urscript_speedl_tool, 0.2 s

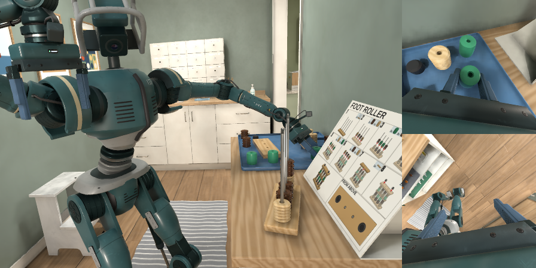R -292 62 535, 0 100 0, -58 0 -82, 110. L 447 371 1049, 54 68 -49, -67 0 -75, 41. Base. Camera 408, -2 25 97, 100 7 0

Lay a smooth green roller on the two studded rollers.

speedl(in_tool([0.000, 0.000, 0.000, 0.00, 0.00, 0.00]), a=5) # right
rq_move(0) # right
speedl(in_tool([0.013, -0.001, -0.013, 0.00, 0.00, 0.00]), a=5) # left
rq_move(184) # left
set_base([0.000, 0.000, 0.00])
